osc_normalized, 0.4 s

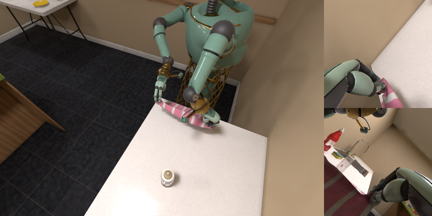R 411 258 152, 34 48 -81, 55 60 59, 0, tips 12 35 106, 19 41 105, 3 41 107. L 250 450 149, -10 -10 -99, 80 -60 -2, 0, tips 17 -42 102, 14 -50 107, 4 -38 102. Camera 539 676 714, -19 -54 -82, -94 33 0

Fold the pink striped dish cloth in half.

[0.033, 0.026, -0.026, 0.021, -0.029, 0.004, 1.00, 0.000, 0.000, 0.000, 0.000, 0.000, 0.000, 0.000, 0.000, 0.000, 0.033, 0.027, -0.024, 0.025, -0.030, -0.040, 0.99, 0.000, 0.000, 0.000, 0.000, 0.000, 0.000, 0.000, 0.000, 0.000]
